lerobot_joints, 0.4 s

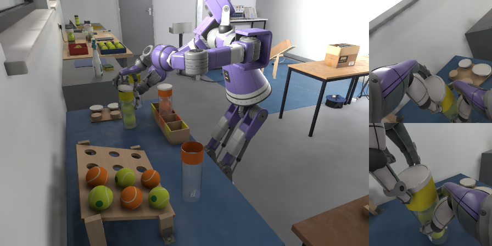R joints 70 41 -68 103 9 -49 124, 599 -70 113, 39 66 -65, 86 -52 -1, 68, tips 16 6 124, 24 88 125, 7 88 126, -10 43 56. L joints 111 18 -93 92 42 -62 69, 603 -66 222, 21 -7 -98, -93 30 -22, 74, tips 17 -1 124, 23 -90 125, 6 -90 125, -11 -43 56. Torso joints 455. Base. Camera 815 1191 668, -35 -81 -46, -92 39 0
{"right_j1.pos": 69.6, "right_j2.pos": 40.9, "right_j3.pos": -68.0, "right_j4.pos": 102.7, "right_j5.pos": 9.1, "right_j6.pos": -49.0, "right_j7.pos": 124.3, "right_grip.pos": 70, "right_thumb_x.pos": 15.9, "right_thumb_y.pos": 5.7, "right_thumb_z.pos": 124.3, "right_index_x.pos": 23.7, "right_index_y.pos": 88.4, "right_index_z.pos": 125.4, "right_middle_x.pos": 6.9, "right_middle_y.pos": 88.2, "right_middle_z.pos": 125.9, "right_ring_x.pos": -10.2, "right_ring_y.pos": 43.1, "right_ring_z.pos": 55.8, "left_j1.pos": 111.2, "left_j2.pos": 17.9, "left_j3.pos": -92.8, "left_j4.pos": 91.6, "left_j5.pos": 42.4, "left_j6.pos": -62.5, "left_j7.pos": 69.1, "left_grip.pos": 77, "left_thumb_x.pos": 16.7, "left_thumb_y.pos": -0.9, "left_thumb_z.pos": 124.5, "left_index_x.pos": 23.1, "left_index_y.pos": -90.0, "left_index_z.pos": 125.4, "left_middle_x.pos": 5.8, "left_middle_y.pos": -89.9, "left_middle_z.pos": 125.3, "left_ring_x.pos": -10.7, "left_ring_y.pos": -43.0, "left_ring_z.pos": 55.6, "t1.pos": 454.6, "forward.pos": 0.0, "left.pos": 0.0, "turn_left.pos": 0.0}

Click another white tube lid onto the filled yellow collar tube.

{"right_j1.pos": 69.6, "right_j2.pos": 40.9, "right_j3.pos": -68.2, "right_j4.pos": 102.6, "right_j5.pos": 9.5, "right_j6.pos": -49.1, "right_j7.pos": 124.1, "right_grip.pos": 54, "right_thumb_x.pos": 15.8, "right_thumb_y.pos": 34.1, "right_thumb_z.pos": 121.3, "right_index_x.pos": 22.7, "right_index_y.pos": 74.2, "right_index_z.pos": 124.9, "right_middle_x.pos": 6.7, "right_middle_y.pos": 74.0, "right_middle_z.pos": 124.0, "right_ring_x.pos": -10.1, "right_ring_y.pos": 42.4, "right_ring_z.pos": 56.5, "left_j1.pos": 112.4, "left_j2.pos": 17.5, "left_j3.pos": -91.7, "left_j4.pos": 81.9, "left_j5.pos": 63.8, "left_j6.pos": -53.3, "left_j7.pos": 40.0, "left_grip.pos": 62, "left_thumb_x.pos": 17.5, "left_thumb_y.pos": -36.3, "left_thumb_z.pos": 121.4, "left_index_x.pos": 22.0, "left_index_y.pos": -72.9, "left_index_z.pos": 125.4, "left_middle_x.pos": 6.1, "left_middle_y.pos": -74.2, "left_middle_z.pos": 123.1, "left_ring_x.pos": -10.7, "left_ring_y.pos": -43.1, "left_ring_z.pos": 55.5, "t1.pos": 454.5, "forward.pos": 0.1, "left.pos": 0.0, "turn_left.pos": 0.0}
